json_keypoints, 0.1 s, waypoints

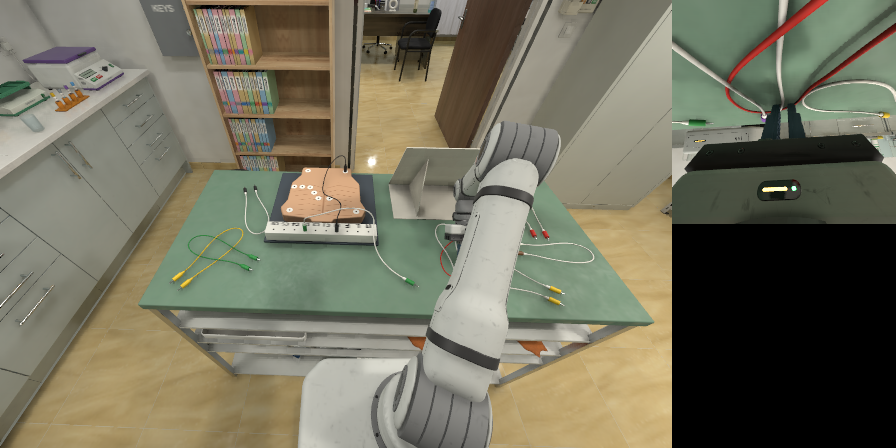R 443 -240 17, -70 2 -71, -3 -100 0, 10. Base. Head 0 48. Camera 2 150 690, 67 0 -74, 0 -100 0
{"arm": {"points": [527.6, -243.1, 101.8, 443.4, -225.4, 16.7, 442.6, -255.5, 16.6]}, "base": [0.0, 0.0, 0.000], "head": [-0.001, 0.838]}

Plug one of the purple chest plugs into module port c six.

{"arm": {"points": [527.6, -245.8, 108.7, 443.6, -228.4, 23.5, 442.8, -258.5, 23.4]}, "base": [0.2, -0.1, 0.001], "head": [-0.008, 0.837]}
